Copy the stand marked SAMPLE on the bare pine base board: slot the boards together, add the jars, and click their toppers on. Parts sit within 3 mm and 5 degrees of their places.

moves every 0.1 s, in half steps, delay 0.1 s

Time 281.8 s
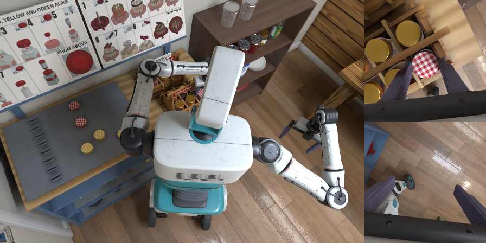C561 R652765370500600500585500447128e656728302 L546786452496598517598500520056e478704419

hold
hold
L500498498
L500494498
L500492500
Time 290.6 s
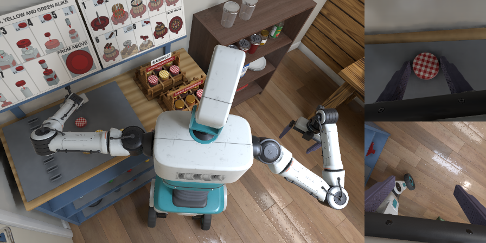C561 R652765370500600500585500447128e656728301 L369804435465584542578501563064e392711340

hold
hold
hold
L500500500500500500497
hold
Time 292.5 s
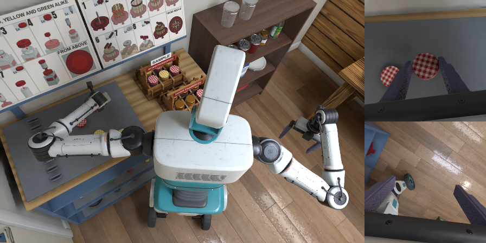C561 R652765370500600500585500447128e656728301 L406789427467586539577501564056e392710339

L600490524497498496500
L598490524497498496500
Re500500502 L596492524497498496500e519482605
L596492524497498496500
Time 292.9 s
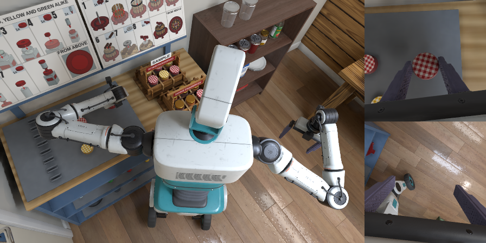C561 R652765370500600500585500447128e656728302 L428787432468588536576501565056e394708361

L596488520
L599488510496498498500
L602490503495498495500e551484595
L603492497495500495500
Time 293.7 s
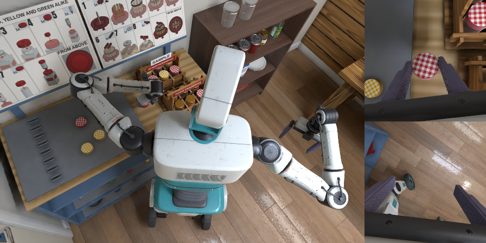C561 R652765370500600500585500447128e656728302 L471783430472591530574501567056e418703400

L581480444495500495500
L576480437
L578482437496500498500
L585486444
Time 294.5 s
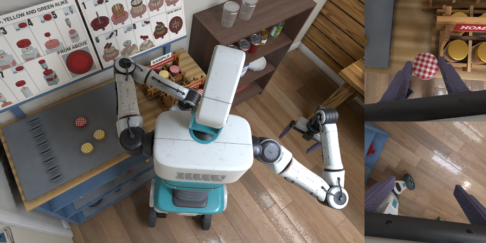C561 R652765370500600500585500447128e656728302 L511776417467590528568502573056e461699418

L563504558513482512500e597482502
L537510563514480514500e581478496
L509508556511484509500
L489506539506490503500
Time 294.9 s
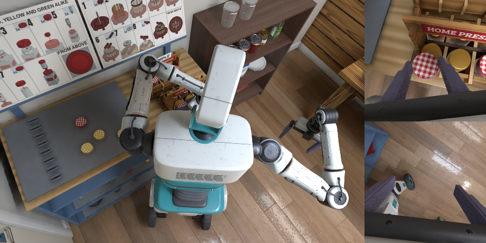C561 R652765370500600500585500447128e656727301 L519778427456585530558502581056e478695418

L483504526504494500500
L488502519502496500500
L495502509
hold
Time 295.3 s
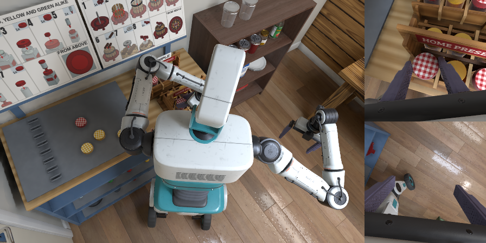C561 R652765370500600500585500447128e656727301 L516778432455584529556501583056e476696418

hold
hold
L498500502
L495502505
L491504507e498494498
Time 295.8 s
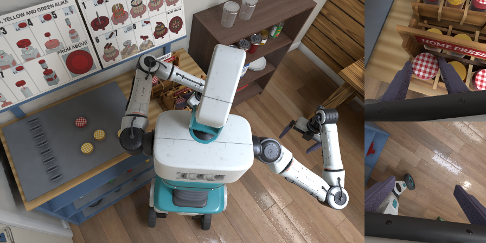C561 R652765370500600500585500447128e656727301 L515778432455584530556501583056e476696418

L489506505
L491504505
L496506503
L498510502500500502500
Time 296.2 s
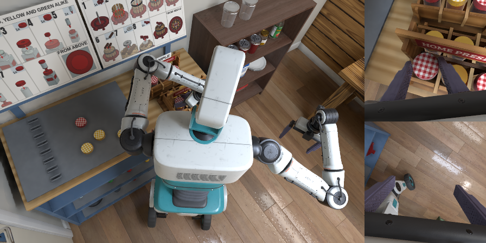C561 R652764370500600500585500447128e656728302 L514780433455584529556501583056e475696418

L500508500
L500506500
L500506500
L500506500
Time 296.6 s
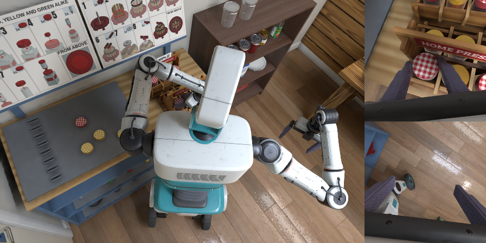C561 R652765370500600500585500447128e656728302 L514781433454584530556501583056e475697418

L500506500
L500508500
L500508500
L498508500
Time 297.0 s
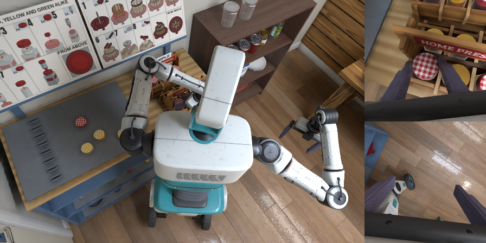C561 R652765370500600500585500447128e656728302 L514783433454584529556501583056e476698418

L498506500
L498506500
L498506500
L498506500
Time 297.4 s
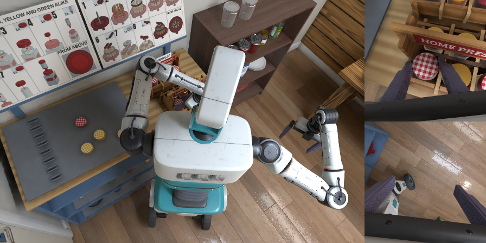C561 R652765370500600500585500447128e656728302 L513784433454584530556501583056e476698418

L500504500
hold
L498502500500500500500
hold
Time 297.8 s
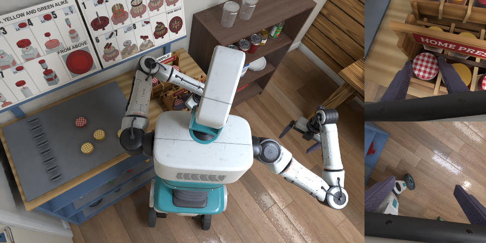C561 R652765370500600500585500447128e656728302 L514785433454584530556501583056e476699418

hold
L498498500
L498494500
L500492500
hold
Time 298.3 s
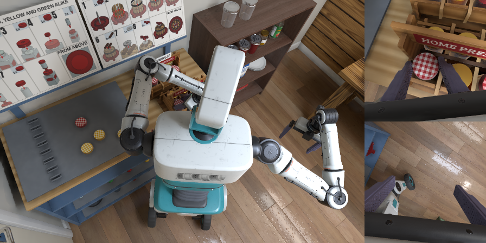C561 R652765370500600500585500447128e656728302 L513784433454584530556501583056e475698418

hold
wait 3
L502500500
L502502500
L502504500
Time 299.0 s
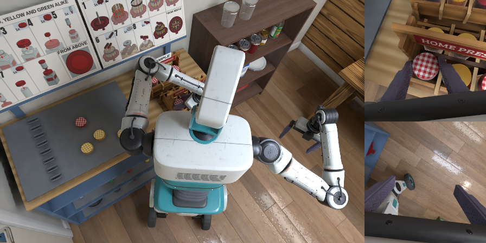C561 R652765370500600500585500447128e656728302 L514784433454584530556501583056e476698418

hold
L500502500
hold
L500502500
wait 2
L500500500500500500514
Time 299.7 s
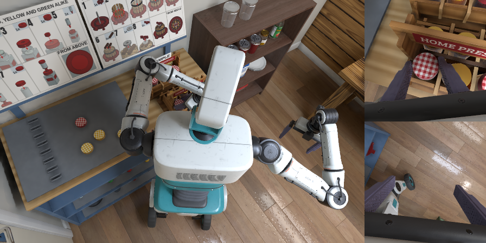C561 R652765370500600500585500447128e656728302 L514785433454584530556501583056e476699418

L500496498500500500504
L507484493
L513470490
L520464486
L524470485
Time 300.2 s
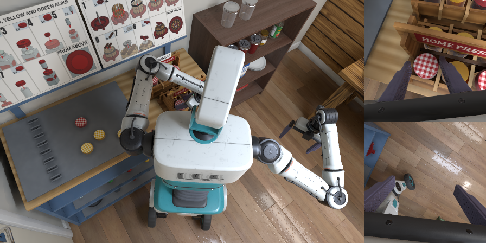C561 R652765370500600500585500447128e656728302 L516779431454584530556501583060e477696418

L515482492
hold
L500500500
hold
L500500498
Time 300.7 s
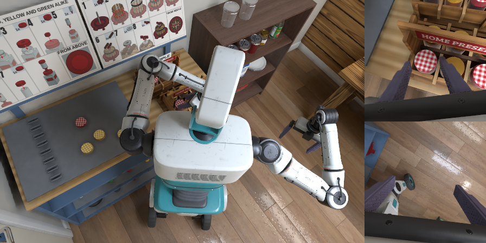C561 R652765370500600500585500447128e656728302 L518777430454584530556501583060e479695418

L501496488497502496500
L499492476491506489500
L490490465486510480500
L481492457483512476500e419488500
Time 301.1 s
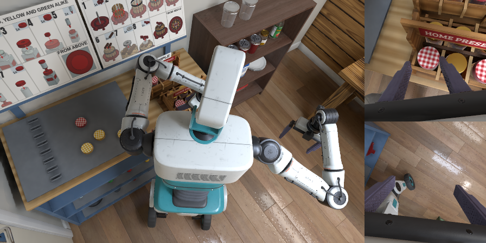C561 R652765370500600500585500447128e656728302 L517775424465590526560501580060e472694418

L469496454481514475500
L455500456481514475500
L436506460479510477500
L420508464478508479500
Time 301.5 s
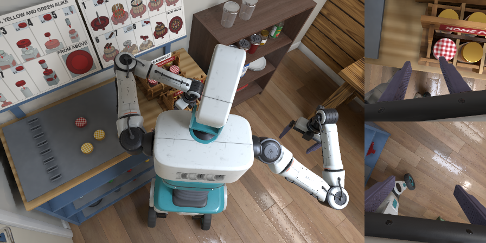C561 R652765370500600500585500447128e656727301 L508776416482597516567500574060e447695415

L411510469480508479500
L406510476482508482503
L404514494487506488500
L404514510493504495505
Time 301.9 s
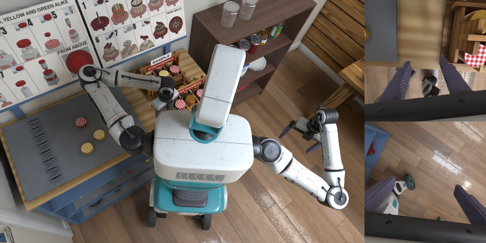C561 R652765370500600500585500447128e656727301 L488778411497600505572499570063e416700398

L405512523494504499500
L402510526496504500503
L403514520496504500500
L404516510496504500500
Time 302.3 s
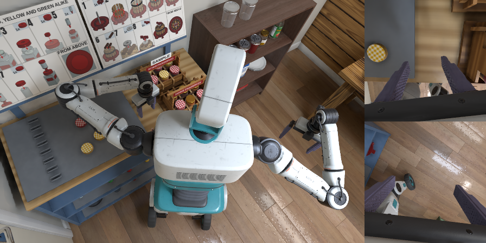C561 R652765370500600500585500447128e656727301 L467781416499600501574500567068e402704380

L408518497498504498500
L410520481498506500500
L411518469
L412516463500504500504
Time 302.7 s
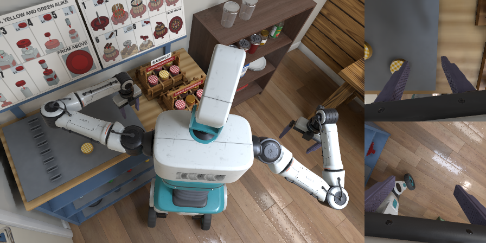C561 R652765370500600500585500447128e656727301 L444785412500600499576500565068e394707360

L414514459500504500500
L415512457500504502500e492514402
L415512455500504502500
L415514451500504502497e508514404
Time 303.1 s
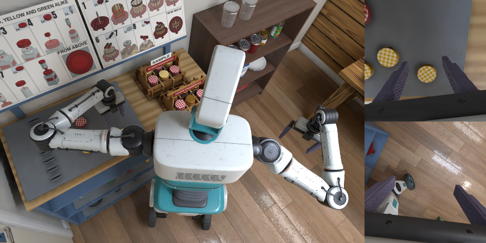C561 R652765370500600500585500447128e656728302 L428788404501600500578500562072e392710338

L420516444502502502500
L425516436503502504507
L432514429503502504500e531510399
L441512426503502504500
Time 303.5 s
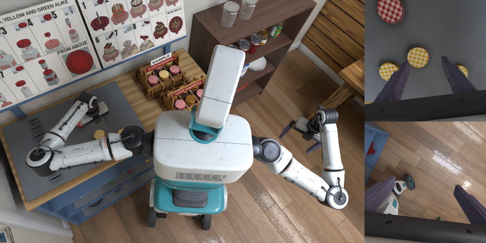C561 R652765370500600500585500447128e656727301 L411791390499600502579500561069e396712316

L443516422503502504500
L447520425501502504500
L462518445e533502446
L478516465
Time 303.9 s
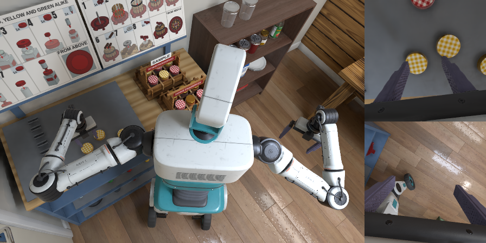C561 R652765370500600500585500447128e656727301 L400795375497600504580500560069e405712299

L489512478
L492508485
hold
L498500498
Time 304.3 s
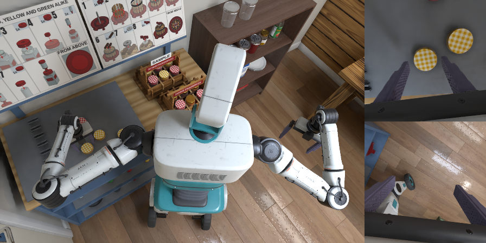C561 R652765370500600500585500447128e656727301 L398797371497600504580500560069e407712296

L500500500
hold
L500502500
L500508500
L500518502500498500500
L500528504500496500500
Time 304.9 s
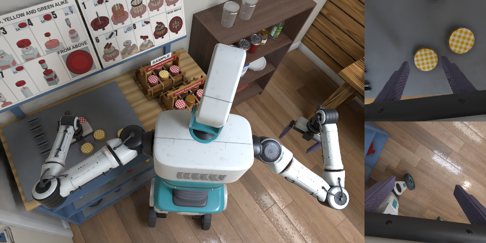C561 R652765370500600500585500447128e656727301 L398798371497600504580501560069e406712297

L500532504502494500497
L500528502502496500496
L502522500500498500508
L502512500500498500500
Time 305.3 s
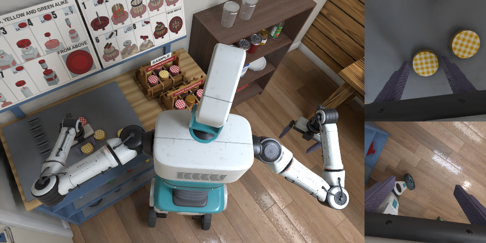C561 R652765370500600500585500447128e656727301 L398804372497600504578500562069e405712299

hold
L500500500500500500497
hold
hold
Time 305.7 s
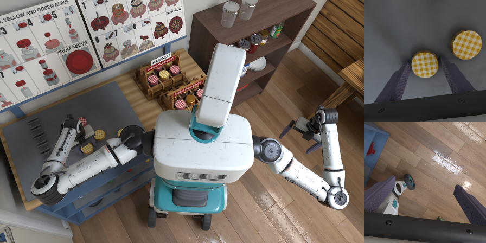C561 R652765370500600500585500447128e656727301 L398805372497600504578500563067e405712299

L498500500500500500508
L498498500500500500497
L500498500
Le502506496
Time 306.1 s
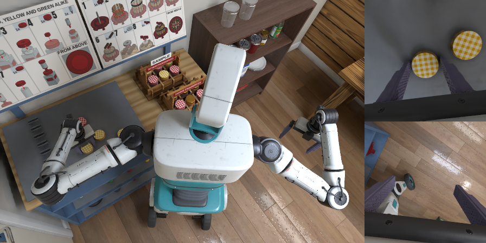C561 R652765370500600500585500447128e656727301 L398805372497600504578500563064e405712299

L500500500500500500496
L500500500
L500500500500500500497
hold
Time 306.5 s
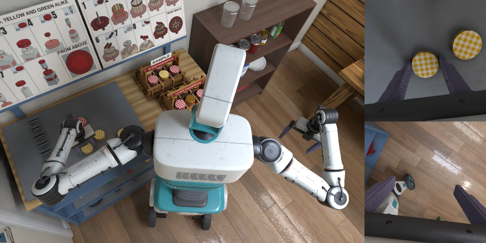C561 R652765370500600500585500447128e656727301 L398805372497600504578500563058e405713298

L500500500500500500497
hold
hold
L500500500500500500496
L500500500500500500508
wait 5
L501480504500500500490
L506460513
L522452535
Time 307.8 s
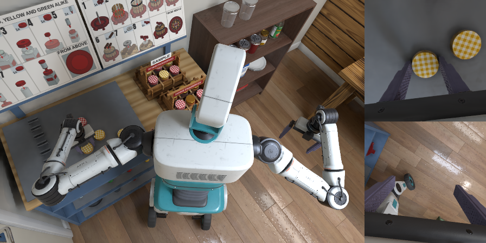C561 R652765370500600500585500447128e656727301 L398802373497600504578500563058e405712298

L535456557500502500500e473502543
L550468569500504500500
L557480574
L564486572500502500500
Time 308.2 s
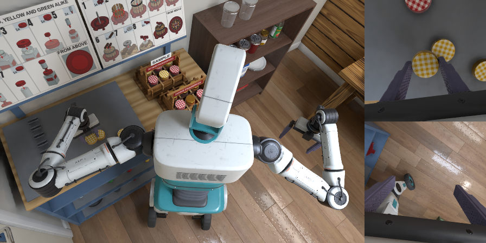C561 R652765370500600500585500447128e656727301 L407794385496600504579501562057e398712312

L568486567
L573486561500502498500
L578484558500504498500
L580482554498504498500
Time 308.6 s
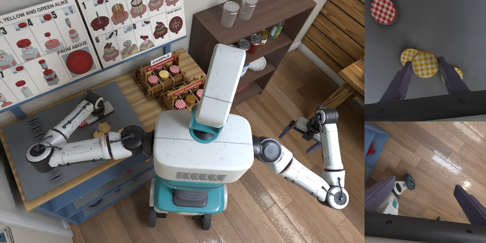C561 R652765370500600500585500447128e656727301 L422791399496600503580501561057e392710333

L582482550
L585482549498500498500
L585482545499500496500e513480604
L586480541499502496500
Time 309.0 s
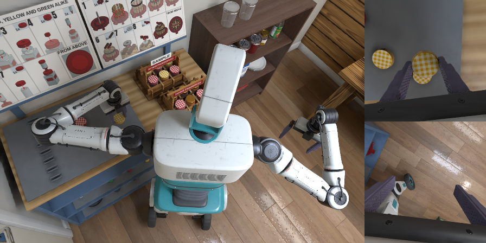C561 R652765370500600500585500447128e656727301 L441787410497600502580501560057e393706357

L588480537e530474598
L592482525500502498500
L593480511
L595480496500504498500
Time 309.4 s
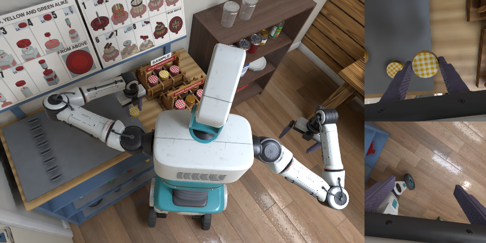C561 R652765370500600500585500447128e656727301 L461782417498600501581501559057e401701378

L595480483
L593482479e554478571
L593486479500502500500
L594488487500504500500
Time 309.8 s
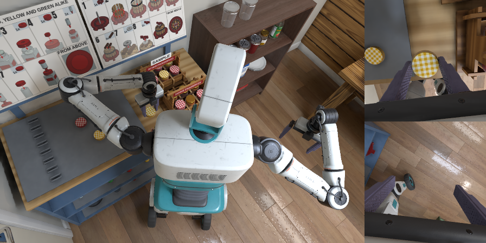C561 R652764370500600500585500447128e656727301 L481778413498600501582501557057e414697395

L595492498
L596494508500502498500
L595494516e588488555
L591496529502502498500
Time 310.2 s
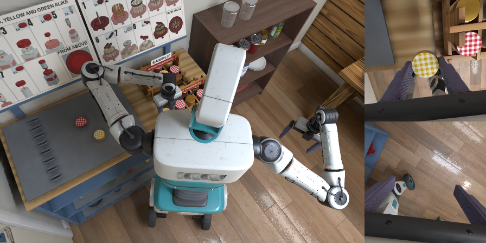C561 R652765370500600500585500447128e656727301 L502777413497600501583501556057e433695409

L585498543504504500500
L580502554
L573504563
L561508574
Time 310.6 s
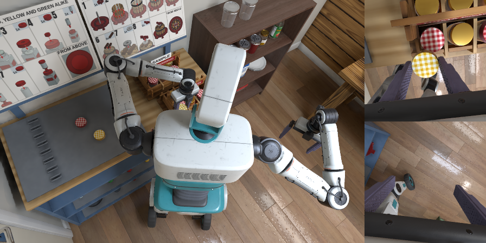C561 R652765370500600500585500447128e656727301 L521776423497600502584502554057e452696416

L549510579504502499500
L528508564e537504507
L511508546
L500504530
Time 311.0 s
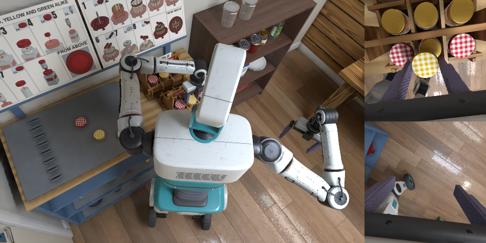C561 R652765370500600500585500447128e656727301 L530778437497600503584501554057e461698418

L500504518
hold
hold
hold
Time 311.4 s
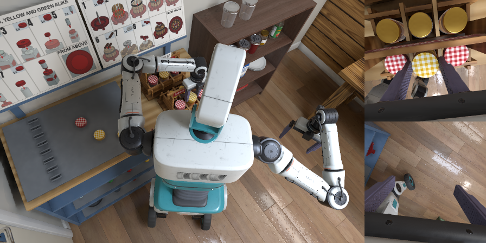C561 R652765370500600500585500447128e656727301 L531779440497600504584500554057e461698418

hold
hold
L498500502
L498504504
L497508506
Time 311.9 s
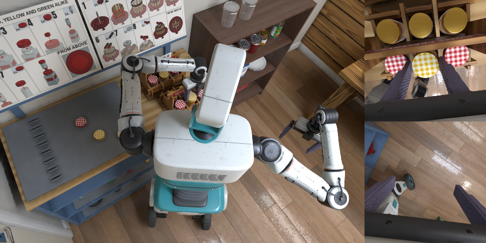C561 R652765370500600500585500447128e656727301 L530779441497600504584500554057e461698418

L497508508
L497508506
L498510504
L498512500
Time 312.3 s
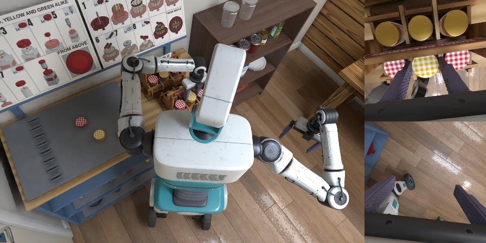C561 R652765370500600500585500447128e656727301 L530781442497600504584500554057e461700419

L500510500
L502508500
L502506500
L500506500
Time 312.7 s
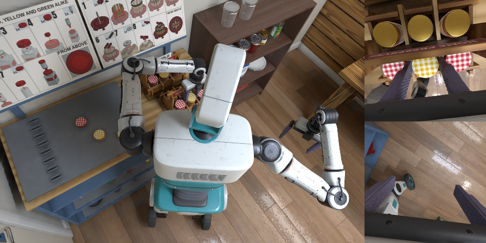C561 R652765370500600500585500447128e656727301 L530783442497600504584500554057e461701419

L500506500
L500506502
L500506500
L500506500
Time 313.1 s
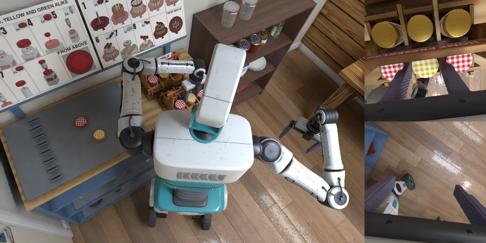C561 R652765370500600500585500447128e656727301 L530784442497600504584500554057e461701419

L502508500
L502508500
L500506500
L500506498
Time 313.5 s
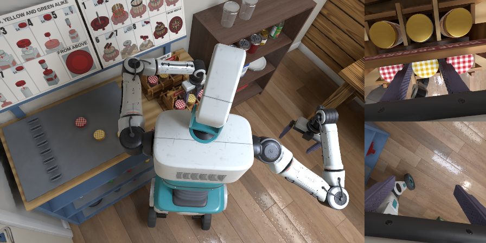C561 R652765370500600500585500447128e656727301 L530786442497600504584500554057e461702419

hold
hold
L500496500
L500492500
L500490500
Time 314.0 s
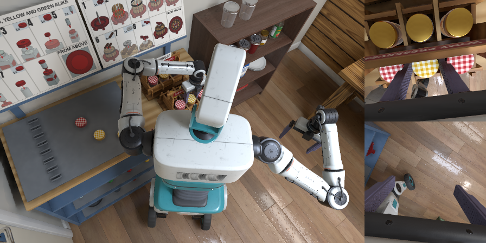C561 R652765370500600500585500447128e656727301 L530786442497600504584500554057e461702419

hold
hold
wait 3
L500500502
hold
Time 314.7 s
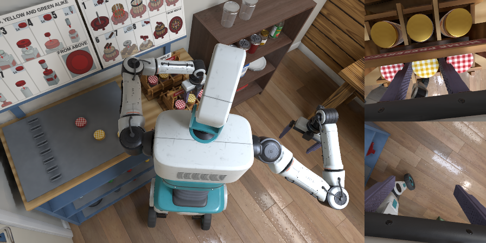C561 R652765370500600500585500447128e656727301 L530785442497600504584500554057e461702419

L500502500
L500504500
L502504500
L502502500
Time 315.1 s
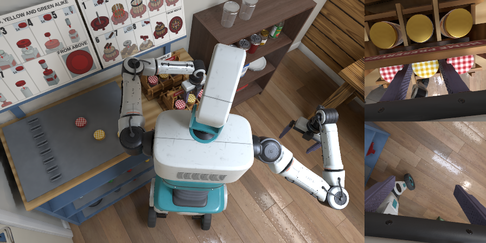C561 R652765370500600500585500447128e656727301 L530786442497600504584500554057e461703419

hold
L500502500
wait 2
L500500500500500502514
L500496500500500502504
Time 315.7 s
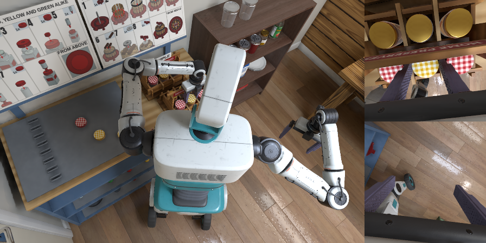C561 R652765370500600500585500447128e656727301 L530786442496600504584501554057e462703419

L500482498
L500466496
L503460488e496474498
L506464483
